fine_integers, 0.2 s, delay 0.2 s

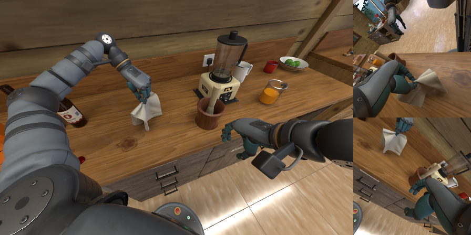R 345 -50 163, 0 0 -100, 71 70 0, 44, tips 15 17 124, 24 76 126, 6 76 125, -10 40 66, -21 39 60. L 402 322 159, 0 0 -100, 0 100 0, 0, tips 15 -40 125, 16 -55 126, 7 -45 63, -10 -43 56, -22 -42 51. Camera 125 35 489, 59 28 -76, 43 -90 0
34496,-4969,16331,12062,28986,60,4393,1475,1729,12415,2384,7614,12577,645,7630,12520,-981,4000,6612,-2127,3911,5976,40177,32193,15931,-32,-31402,43,0,1493,-3990,12486,1621,-5534,12583,671,-4526,6262,-1024,-4305,5600,-2187,-4161,5103

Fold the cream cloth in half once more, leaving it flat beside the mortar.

34516,-4970,16319,12067,28985,64,4401,1473,1673,12426,2407,7624,12619,632,7644,12524,-974,3985,6540,-2103,3914,5988,40218,32272,16064,-20,-31387,16,0,1608,-5460,11959,1874,-4044,12017,668,-4493,6307,-1039,-4335,5589,-2143,-4158,5096
